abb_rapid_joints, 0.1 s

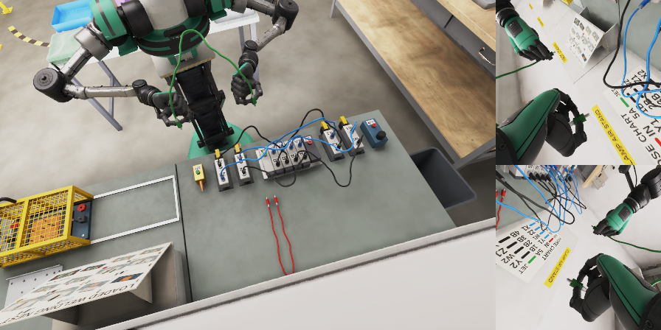R joints 68 67 -79 131 -27 -35 7, 526 -118 412, 98 -14 12, 14 99 0, 3, tips 18 33 107, 19 57 108, 6 46 63, -10 43 56, -22 42 51. L joints 46 60 -51 126 -4 -29 -19, 556 130 411, 99 13 4, -13 99 0, 2, tips 18 -34 106, 18 -58 108, 6 -45 62, -10 -43 56, -22 -41 51. Torso joints 370. Base. Camera 1048 -59 992, -45 11 -89, 41 91 -9
T_ROB_R: MoveAbsJ [67.8,66.9,-79.0,131.4,-26.6,-35.4,7.4], vmax, fine, tool0;
T_ROB_R: g_MoveTo 2.8;
T_ROB_R: Set_thumb [18.3,33.5,106.7];
T_ROB_R: Set_index [19.1,57.1,108.1];
T_ROB_R: Set_middle [6.4,45.5,62.5];
T_ROB_R: Set_ring [-10.3,42.7,55.8];
T_ROB_R: Set_little [-21.9,42.0,50.9];
T_ROB_L: MoveAbsJ [46.1,59.5,-51.2,125.7,-3.6,-28.5,-19.5], vmax, fine, tool0;
T_ROB_L: g_MoveTo 1.9;
T_ROB_L: Set_thumb [18.1,-34.3,106.1];
T_ROB_L: Set_index [18.3,-57.7,108.0];
T_ROB_L: Set_middle [6.5,-44.8,62.5];
T_ROB_L: Set_ring [-10.4,-43.1,56.2];
T_ROB_L: Set_little [-21.8,-41.4,51.2];
Set_torso [369.7];
Set_base [0.0,0.0,0.0];

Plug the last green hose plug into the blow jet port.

T_ROB_R: MoveAbsJ [67.7,67.1,-79.0,131.3,-26.8,-35.2,7.7], vmax, fine, tool0;
T_ROB_R: g_MoveTo 0.0;
T_ROB_R: Set_thumb [18.9,41.7,102.8];
T_ROB_R: Set_index [20.2,50.0,104.1];
T_ROB_R: Set_ring [-10.6,42.1,56.3];
T_ROB_R: Set_little [-21.4,42.0,50.9];
T_ROB_L: MoveAbsJ [46.3,59.3,-51.4,125.6,-3.5,-28.7,-19.6], vmax, fine, tool0;
T_ROB_L: g_MoveTo 0.0;
T_ROB_L: Set_thumb [19.5,-49.1,98.1];
T_ROB_L: Set_index [22.3,-41.0,96.1];
T_ROB_L: Set_middle [6.5,-44.9,62.4];
T_ROB_L: Set_ring [-10.8,-42.7,55.7];
T_ROB_L: Set_little [-21.1,-40.5,51.8];
Set_base [0.0,1.1,0.0];
